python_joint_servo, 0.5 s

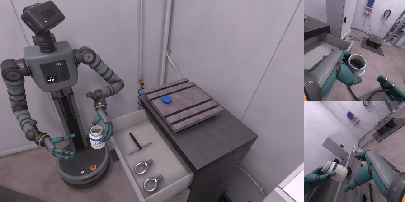R joints -11 13 -7 109 80 -29 17, 436 -37 224, 26 96 -11, 96 -26 0, 96, tips 15 -12 123, 21 106 124, 4 106 125, -13 107 122, -28 104 102. L joints 12 37 -31 130 7 -63 102, 467 81 257, 42 -68 -60, -84 -54 1, 62, tips 15 -9 124, 21 -85 125, 3 -87 125, -13 -86 121, -28 -82 109. Torso joints 730. Camera 1119 -20 1017, -64 41 -65, 50 86 4
right.servo_j([-0.190, 0.228, -0.129, 1.898, 1.397, -0.498, 0.305])
right.gripper.move(0.096)
right.move_thumb(0.015, -0.012, 0.123)
right.move_index(0.021, 0.106, 0.124)
right.move_middle(0.004, 0.106, 0.125)
right.move_ring(-0.013, 0.107, 0.122)
right.move_little(-0.028, 0.104, 0.102)
left.servo_j([0.208, 0.639, -0.536, 2.263, 0.124, -1.096, 1.787])
left.gripper.move(0.062)
left.move_thumb(0.015, -0.009, 0.124)
left.move_index(0.021, -0.085, 0.125)
left.move_middle(0.003, -0.087, 0.125)
left.move_ring(-0.013, -0.086, 0.121)
left.move_little(-0.028, -0.082, 0.109)
torso.move(0.730)

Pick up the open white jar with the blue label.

right.servo_j([-0.189, 0.232, -0.145, 1.868, 1.435, -0.464, 0.265])
left.servo_j([0.227, 0.601, -0.611, 2.230, 0.109, -1.054, 1.759])
left.gripper.move(0.047)
left.move_thumb(0.020, -0.051, 0.114)
left.move_index(0.020, -0.061, 0.122)
left.move_middle(0.004, -0.073, 0.123)
left.move_ring(-0.012, -0.080, 0.122)
